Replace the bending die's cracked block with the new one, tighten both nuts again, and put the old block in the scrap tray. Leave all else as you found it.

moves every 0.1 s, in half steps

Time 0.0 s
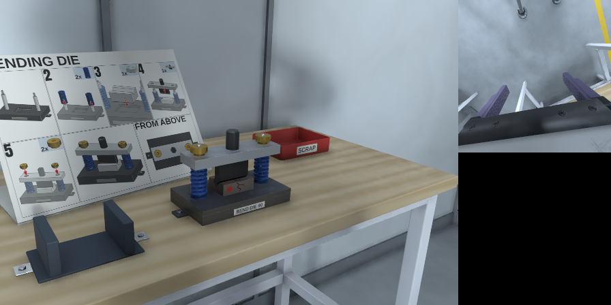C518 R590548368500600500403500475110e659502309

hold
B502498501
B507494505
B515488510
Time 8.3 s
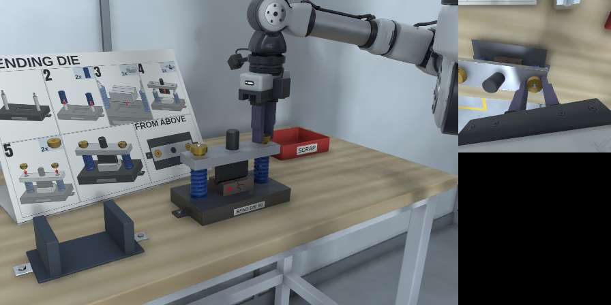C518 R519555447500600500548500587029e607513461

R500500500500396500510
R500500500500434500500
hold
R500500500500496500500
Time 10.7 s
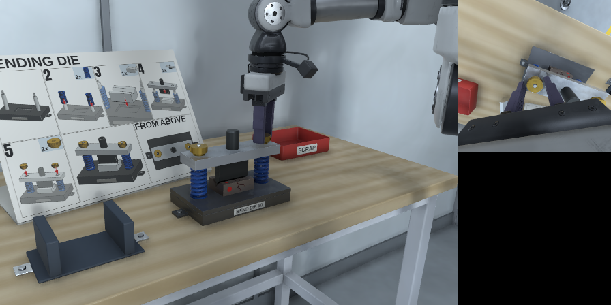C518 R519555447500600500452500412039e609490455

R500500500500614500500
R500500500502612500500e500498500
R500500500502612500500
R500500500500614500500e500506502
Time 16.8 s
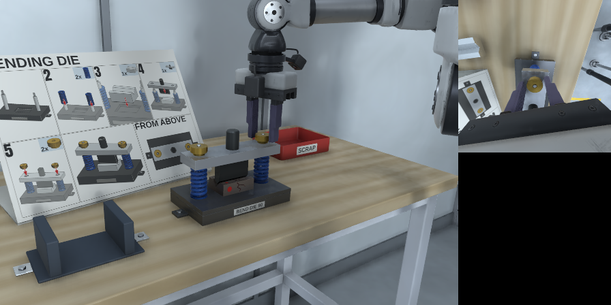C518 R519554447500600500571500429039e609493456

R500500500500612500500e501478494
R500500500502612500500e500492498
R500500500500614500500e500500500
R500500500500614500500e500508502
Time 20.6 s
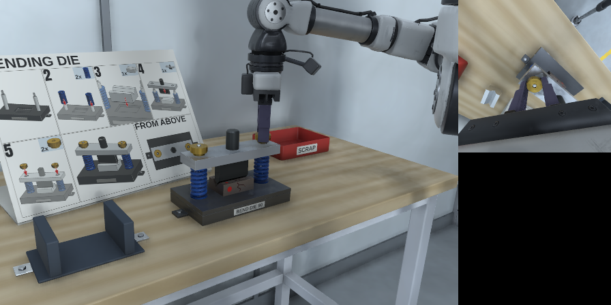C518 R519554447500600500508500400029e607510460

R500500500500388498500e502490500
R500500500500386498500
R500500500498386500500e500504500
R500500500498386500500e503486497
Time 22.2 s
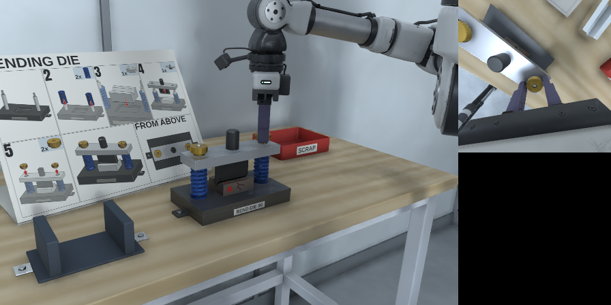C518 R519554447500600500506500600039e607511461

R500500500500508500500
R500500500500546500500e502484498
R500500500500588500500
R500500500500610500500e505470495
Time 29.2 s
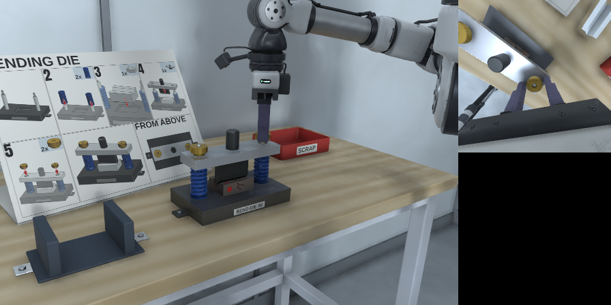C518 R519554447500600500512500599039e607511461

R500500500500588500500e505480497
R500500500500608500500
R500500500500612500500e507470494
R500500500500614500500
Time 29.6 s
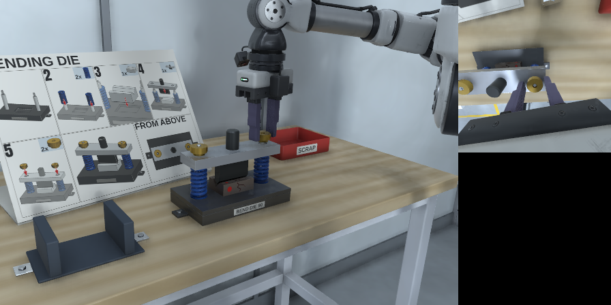C518 R519554447500600500578500562039e608506460

R500500502500614500500e507466492
R500500502500614500500
R500498500502614500500e502462491
R500500500502612500500
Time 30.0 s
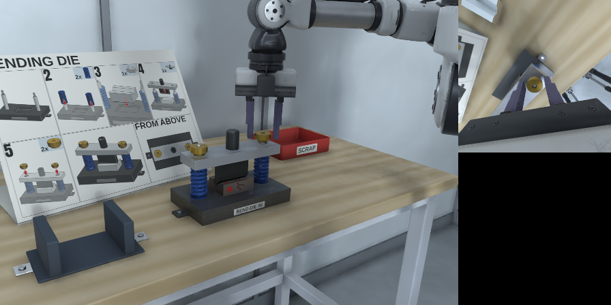C518 R519554447500600500599500484039e609499458

R500500500500612500500e502462489
R500500500500612500500
R500498500500614500500e501458487
R500500500500614500500
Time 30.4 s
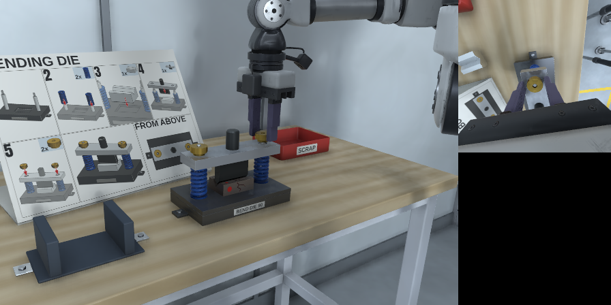C518 R519554447500600500555500416039e609491456

R500500500500614500500e502494498
R500500500500612500500
R500500500500612500500e503512503
R500500500502614500500
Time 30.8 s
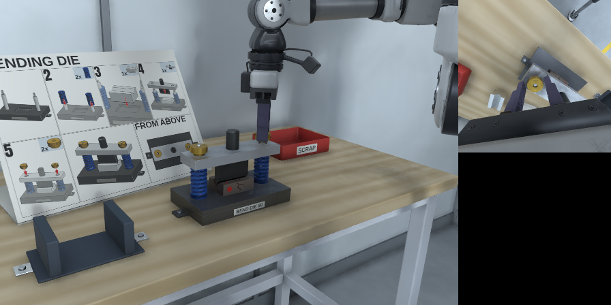C518 R519554447500600500476500403039e609490456

R500500500500614500500e500494498
R500500500500612500500e500500500
R500500500500612500500
R500500500500614500500e500508502
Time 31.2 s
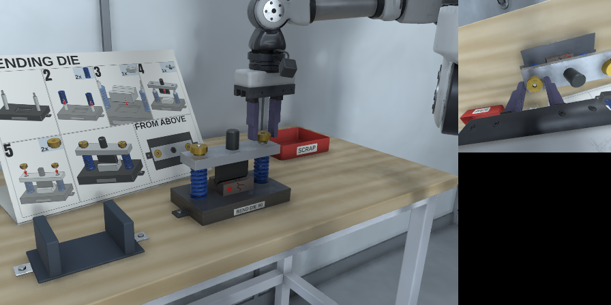C518 R519554447500600499412500452039e609489455

R500500500502614500500
R500500500502612500500e500506502
R500500500500612500500e500504502
R500500500500614502500
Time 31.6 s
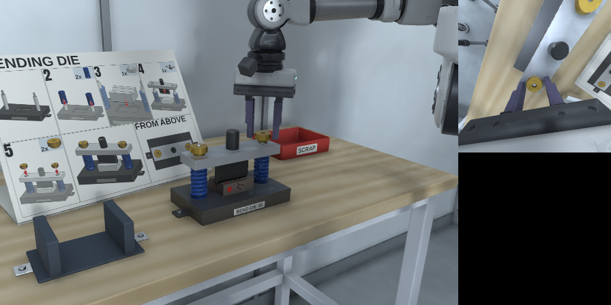C518 R519554447500600500402500522039e609490456

R500500500502614500500e500498500
R500500498500612500500
R500500500500606502478
R500500502500568500500
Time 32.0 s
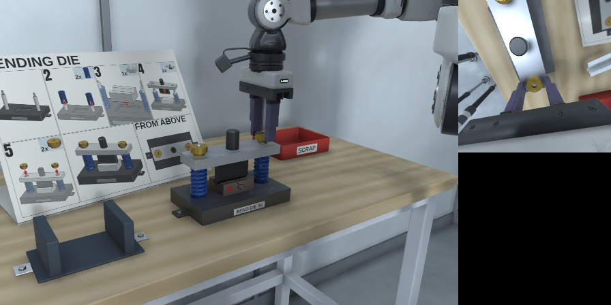C518 R519554447500600500455500589039e609488455

R500500500500526500500
hold
hold
hold
hold
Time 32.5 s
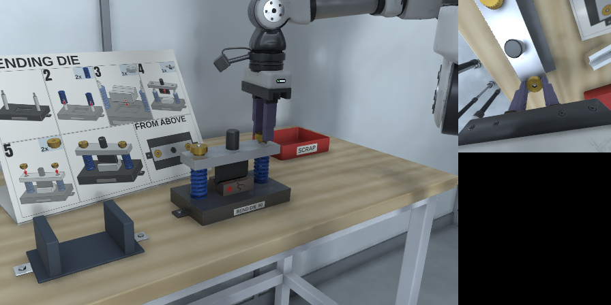C518 R519554447500600499459501591029e609487454

R500500502500454500500
R500500500500408500500
R500500500500388500500e501536512
R500498500500388500500
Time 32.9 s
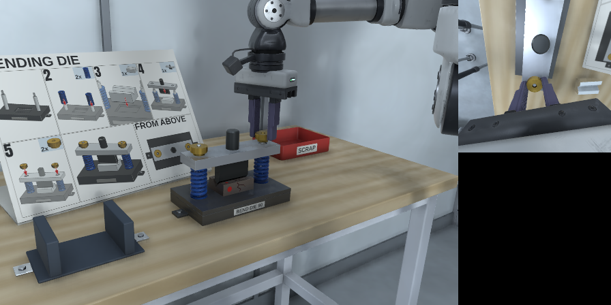C518 R519554447500600500413500550029e609493456

R500498500500388500500
R500498500500386500500
R500498500500386500500e498532509
R500498500498386500500
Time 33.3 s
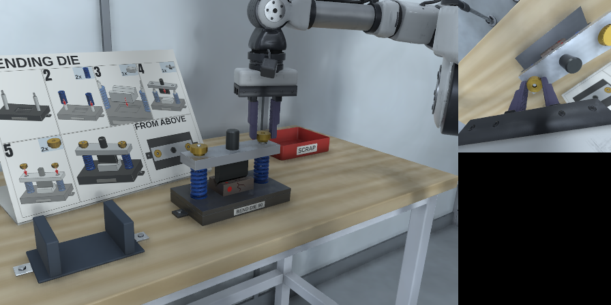C518 R519554447500600500405500470029e609501459

R500498500498388500500
R500498500500388500500e493528506
R500498500500386500500
R500498500498386500500e497528505
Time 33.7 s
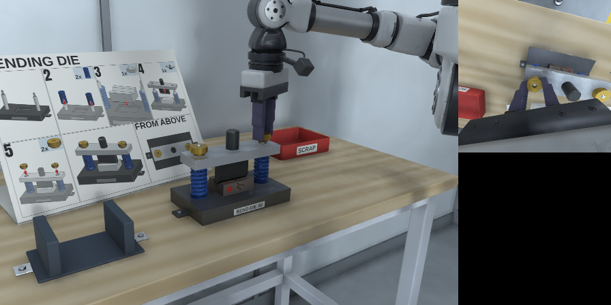C518 R519554447500600500458500409029e608508460

R500498500500386500500e497514503
R500498500500388500500e500488498
R500498500500388500500e498492498
R500496500500386500500
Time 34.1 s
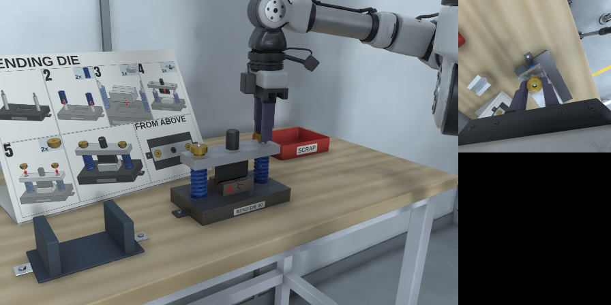C518 R519554447500600500538500407029e608508460

R500496500498386500500e498492498
R500496500500386498500e500480498
R500496500500388500500
R500496500500388500500e500500500
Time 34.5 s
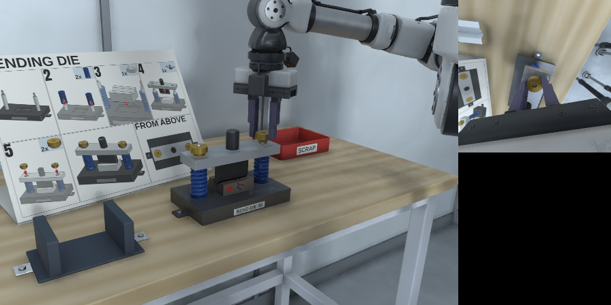C518 R519554447500600500594500465029e608509460

R500496500500386500500e502484498
R500496500500386500500
R500496500500386498500e497508503
R500496500500386498500e498484498
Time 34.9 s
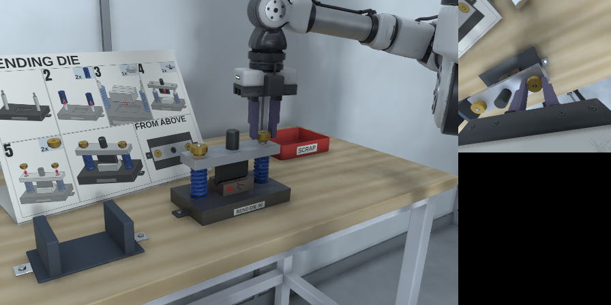C518 R519553447500600500589500546029e607509460

R500494500500386500500e502486498
R500494500498388500500
R500494500500388498500e493524506
R500496500500394500500
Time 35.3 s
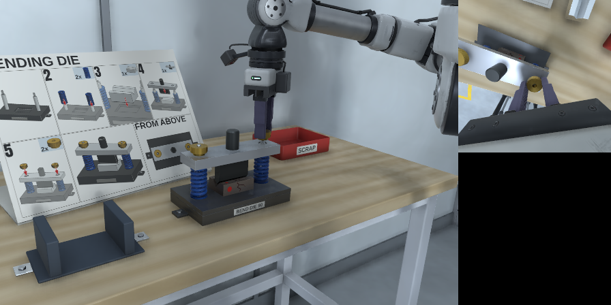C518 R519553447500600500527500596029e607510461

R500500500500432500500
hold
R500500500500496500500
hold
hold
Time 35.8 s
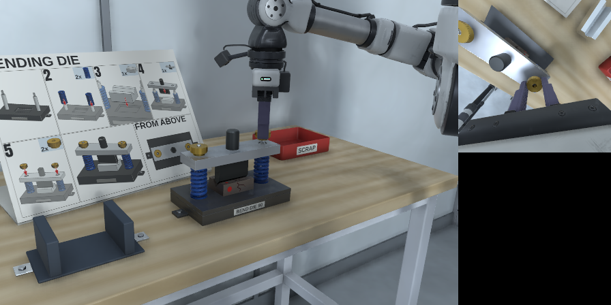C518 R519553447500600500507500600029e606513461

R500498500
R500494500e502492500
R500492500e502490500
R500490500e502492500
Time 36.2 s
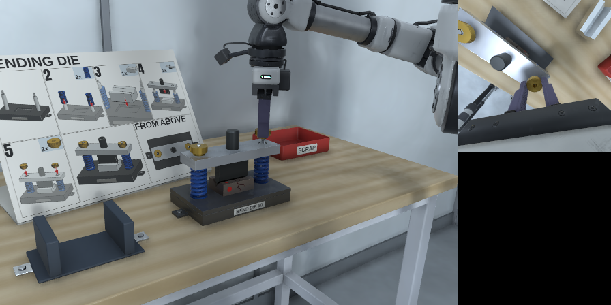C518 R519552447500600500507500600029e607512461

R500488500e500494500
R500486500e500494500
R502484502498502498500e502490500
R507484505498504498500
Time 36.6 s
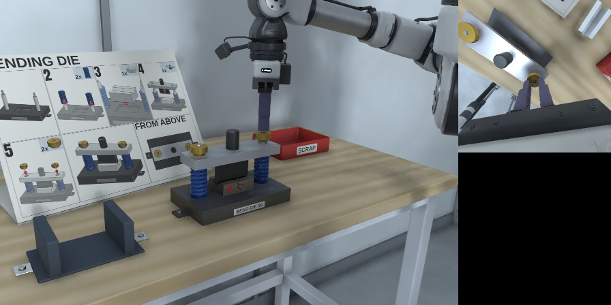C518 R519549447500600499508501600017e606511461

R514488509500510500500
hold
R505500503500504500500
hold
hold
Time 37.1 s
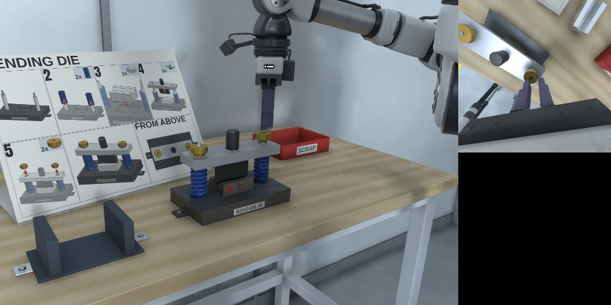C518 R521548448500600499513501599017e608510460

R500500500500504500528
R498500498500512500500
R498502498500520500500
R495502497502526500500
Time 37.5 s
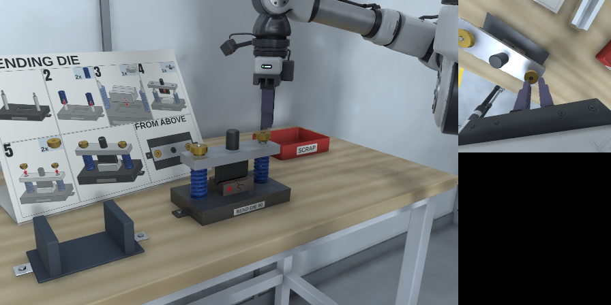C518 R521548448500600499521501598021e608510460

R495502497502532500500
R495502497500536500500e498484498
R495502497500536502500
R495500497500536502500
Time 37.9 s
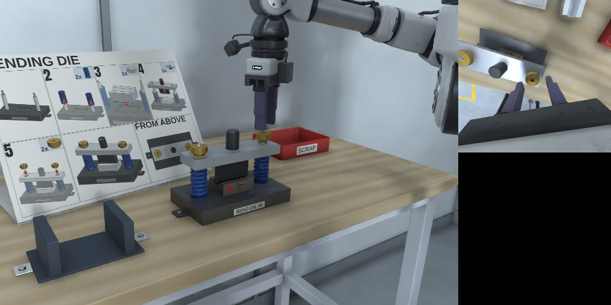C518 R520548447500600500544500590045e608507460

R497502497500534500500
R498504498500532500500
R498508498500524500500
R498514498500516500500
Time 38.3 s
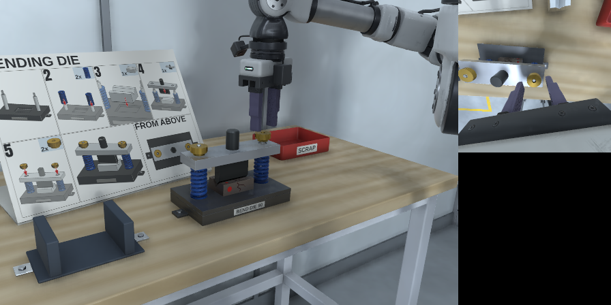C518 R519549447500600500563500577045e608506460

R498524498500508500500e500502500
R500528500
R500518500
R500506500
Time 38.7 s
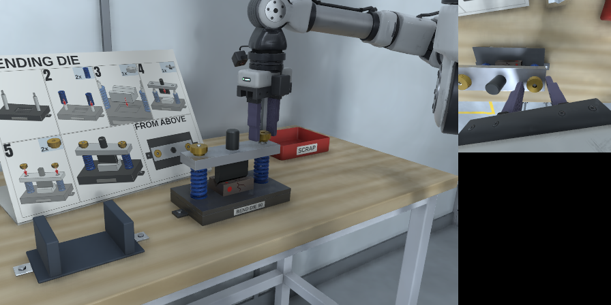C518 R519554447500600500566500575045e608508460

hold
R500500500500500500472
hold
hold
hold
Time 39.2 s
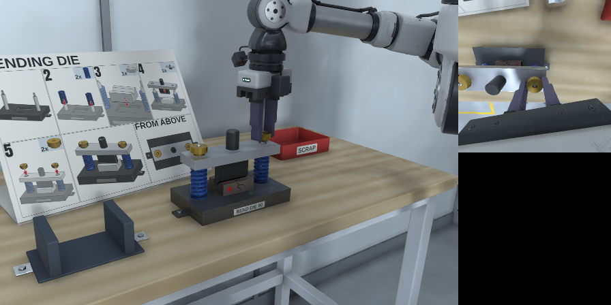C518 R519554447500600500566500575029e608508460

hold
hold
hold
R500500500500494500500
R500500500500488500500
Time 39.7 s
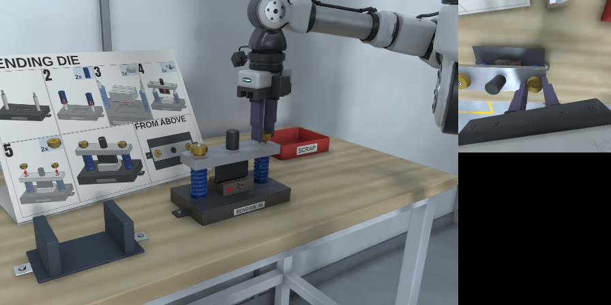C518 R519554447500600500564500577029e608508460

R500500500500480500500
R500498500500474500500
R500498500500468500500
R500496500500464500500
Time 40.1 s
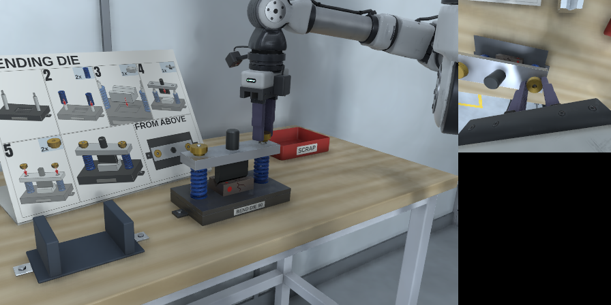C518 R519554447500600500549500587029e608509460

R500496500500462500500e498502500
R500496500500466500500
R500496500500476500500
R500496500500484500500
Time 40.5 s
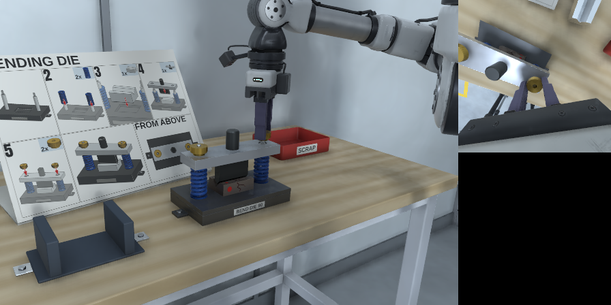C518 R519553447500600500530500595029e607510460

hold
R500500500500498500500
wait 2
R500498498
R500496498
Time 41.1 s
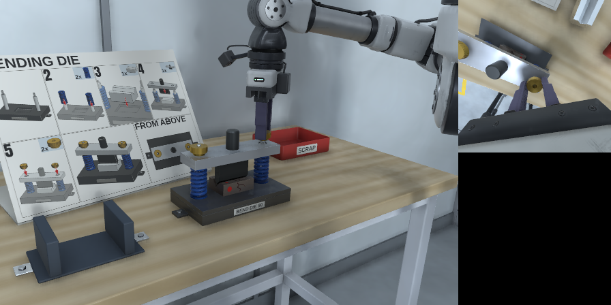C518 R519553447500600500528500596029e607511461

R500492500
R500488500
R500488500
R500486500
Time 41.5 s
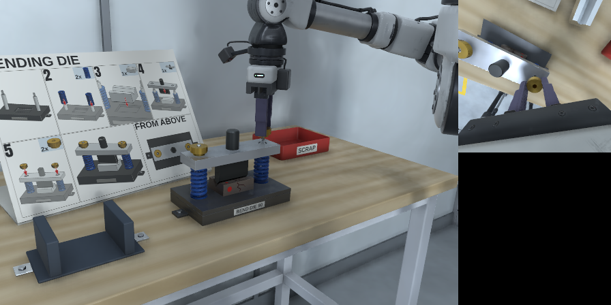C518 R519551447500600500528500596029e607510461

R502480502500502500500
R505476503500506500500
R517478513500518500500e518476490
R531484522500528500500e538460479
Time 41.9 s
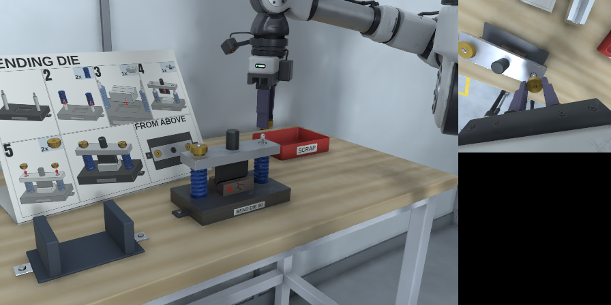C518 R521547448500600500534500594029e608507460

R548488530500534500500e557454469
R555492537500538500500e561472468
R560496540500540500500e561492468
R558502540500540500500e555500469
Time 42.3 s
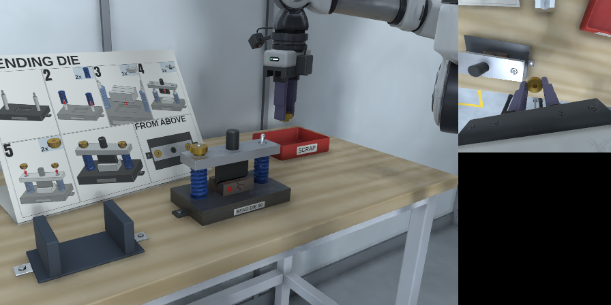C518 R530545454500600500555500584029e621501453

R555508535500538500500e549502471
R548516532500538498500
R541526528502540498500
R534534523502540500500
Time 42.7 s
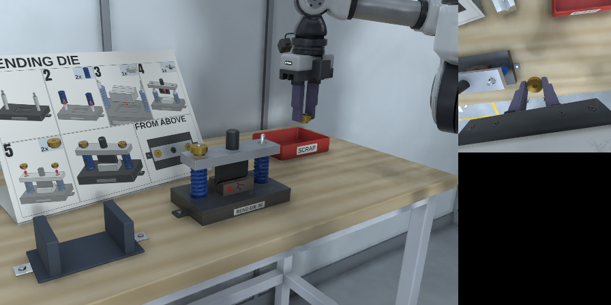C518 R542549462500600500579500562029e630502448

R528542516500540500500e527514484
R523548513500540500500e522516487
R517554513500540500500e516516490
R512560508500538500500e513518493
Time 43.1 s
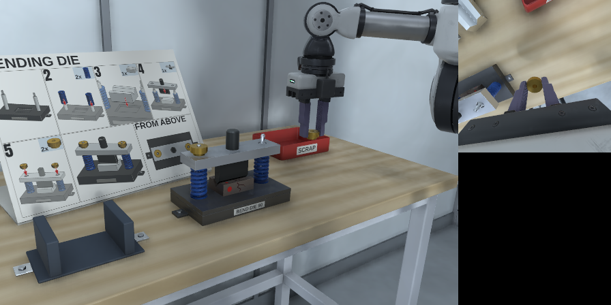C518 R547559465500600500593500536029e635506445

R507566505500538500500
R505568503502538500500
R502568502502538500500e501550504
R502564500500534500500e502546502
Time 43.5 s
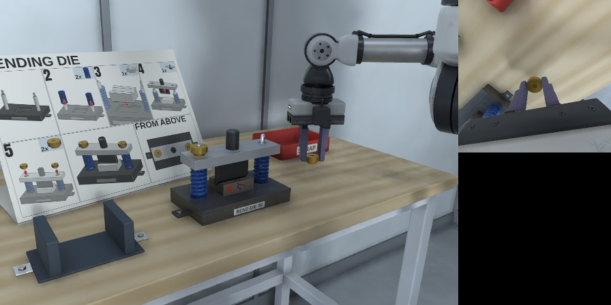C518 R548573466500600500600500509029e636513445

R500550498500526500500e498534502
R500536500500518500500e500522502
R498522500e500508502
R500520500e500506502
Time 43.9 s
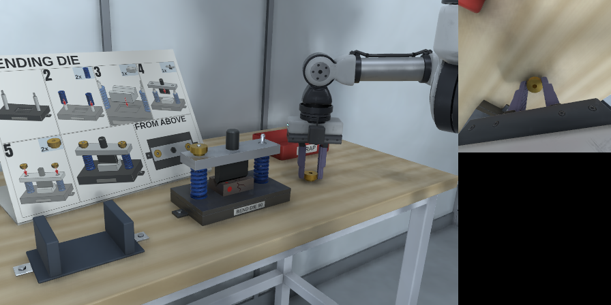C518 R548582466500600500600500495029e636518445

R500508500e498504500
hold
hold
R500500500
hold
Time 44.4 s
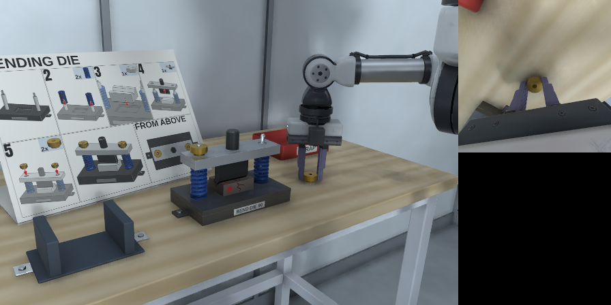C518 R548582466500600500600500495029e636519445

hold
hold
R500502500500500500513
hold
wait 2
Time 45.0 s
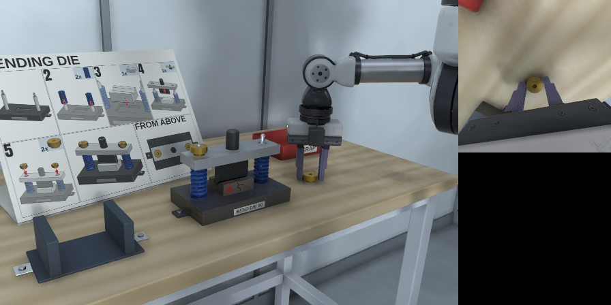C518 R548582466500600500600500495042e636519445

hold
hold
R500494500
R500482500
R500460498500504500500
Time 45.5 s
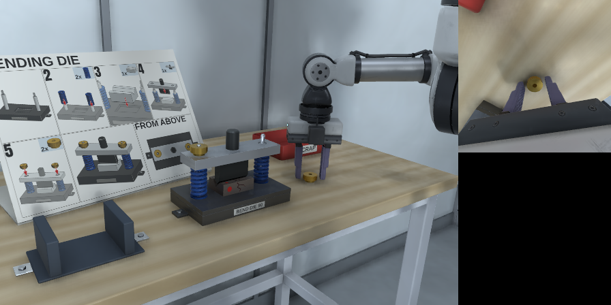C518 R548581466500600500600500495042e636518445

R497432497500514500500
R490410494500524500500e494448501
R481400488500532500500e483436506
R467398479500536500503
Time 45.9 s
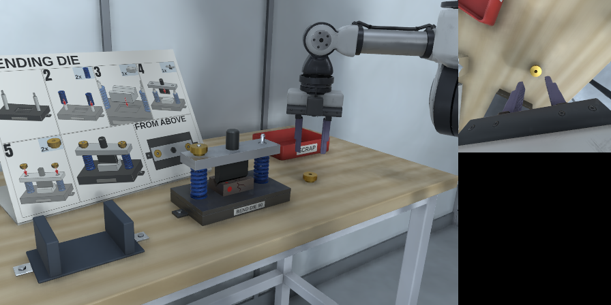C518 R546563464500600500598500479042e634508446

R452406468500538500500
R438422459500538500500e444440525
R423440449500538500500e430440528
R414456443500536500500e421446530
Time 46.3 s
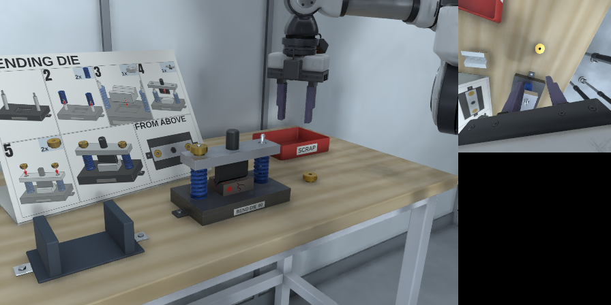C518 R533546456500600501588500453045e623496450

R408474438498534500500e410452528
R406486437498532500500e406460527
R404496435500530502500e397476527
R404502437500528502500e392502530
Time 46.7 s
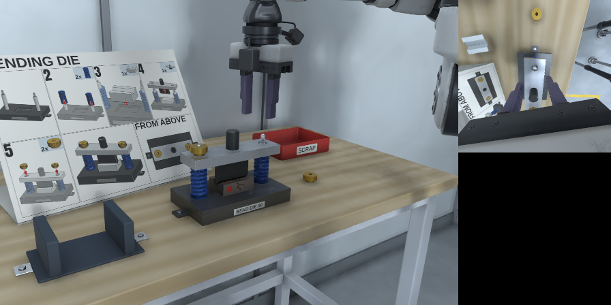C518 R514542443500600500575500433045e603487456

R406504437500528500500e389504525
R410506438500528500500e390514520
R418508444500526502500e400516512
R435514457500522502500
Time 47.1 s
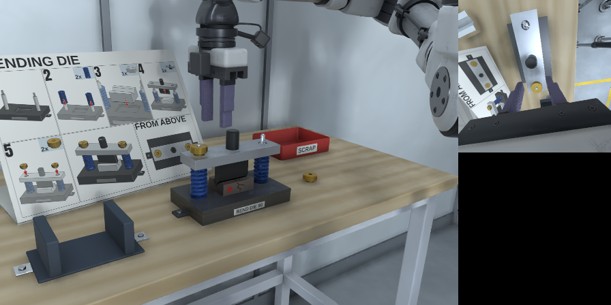C518 R495544430500600500560500420045e580489461

R461520474500516502500
R483520487500508500500
R495512495
hold
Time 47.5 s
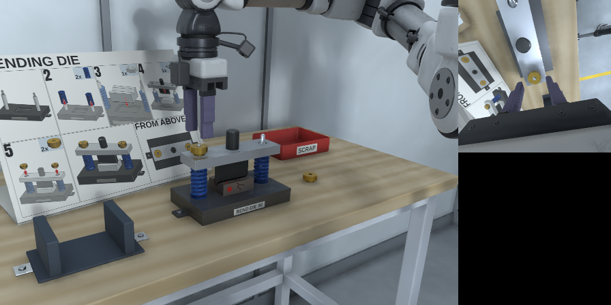C518 R489547426501600500554500416045e573490461

hold
hold
R500516502
R500532502498500502500
